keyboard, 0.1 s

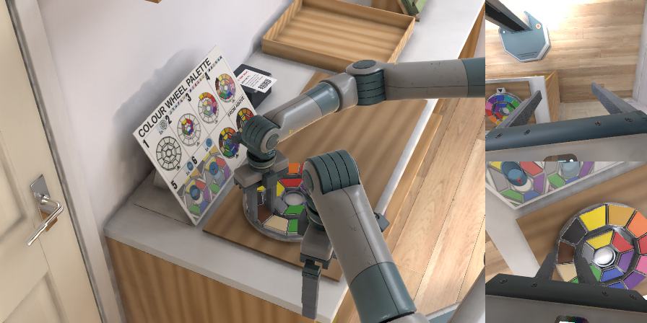R 15 1255 1157, 0 100 0, 83 0 55, 40. L 114 968 724, 0 100 0, -38 0 -93, 128. Base. Camera 1302, -2 68 73, 100 3 0

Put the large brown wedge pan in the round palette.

R> z14
